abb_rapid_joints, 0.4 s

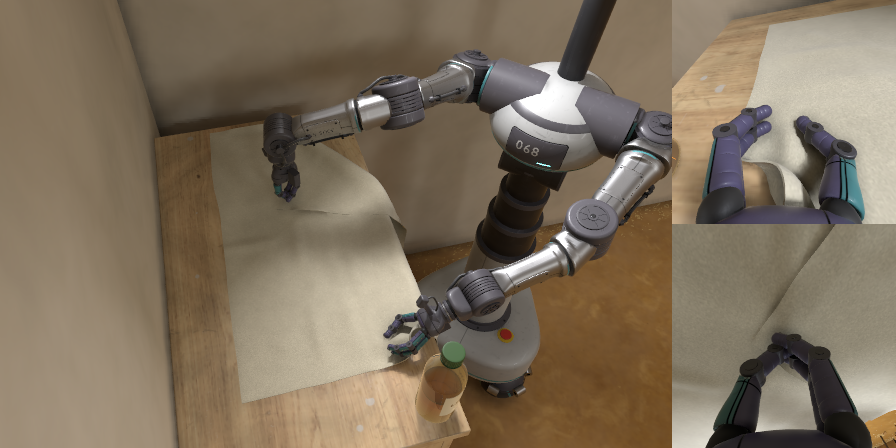R joints 110 8 -59 57 -127 75 -38, 383 -405 898, -2 1 -100, -96 29 2, 0, tips 0 7 92, 8 -4 94, -8 -4 94. L joints 80 -4 84 34 93 14 -108, 560 -70 891, 70 -58 -42, -70 -68 -22, 20, tips 0 16 96, 8 -15 97, -8 -15 96. Torso joints 266. Camera 1003 78 1790, -54 -32 -78, -51 86 0
T_ROB_R: MoveAbsJ [109.6,8.2,-58.9,57.4,-126.6,75.5,-37.9], vmax, fine, tool0;
T_ROB_R: g_MoveTo 0.0;
T_ROB_R: Set_thumb [0.0,6.7,91.7];
T_ROB_R: Set_index [7.6,-4.1,94.2];
T_ROB_R: Set_middle [-7.6,-3.7,94.3];
T_ROB_L: MoveAbsJ [80.5,-3.6,83.8,34.2,93.0,13.9,-108.4], vmax, fine, tool0;
T_ROB_L: g_MoveTo 19.8;
T_ROB_L: Set_thumb [0.0,15.9,95.9];
T_ROB_L: Set_index [7.6,-15.4,97.1];
T_ROB_L: Set_middle [-7.6,-15.1,96.4];
Set_torso [266.4];

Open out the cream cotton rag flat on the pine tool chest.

T_ROB_R: MoveAbsJ [115.3,4.4,-60.6,66.9,-127.7,75.4,-42.2], vmax, fine, tool0;
T_ROB_R: Set_thumb [0.0,-1.8,95.6];
T_ROB_R: Set_index [7.6,1.0,96.7];
T_ROB_R: Set_middle [-7.6,2.3,96.7];
T_ROB_L: MoveAbsJ [80.0,-4.1,84.6,33.1,93.9,14.3,-110.3], vmax, fine, tool0;
T_ROB_L: g_MoveTo 23.9;
T_ROB_L: Set_thumb [0.0,19.9,97.9];
T_ROB_L: Set_index [7.6,-15.2,97.2];
T_ROB_L: Set_middle [-7.6,-15.1,97.4];
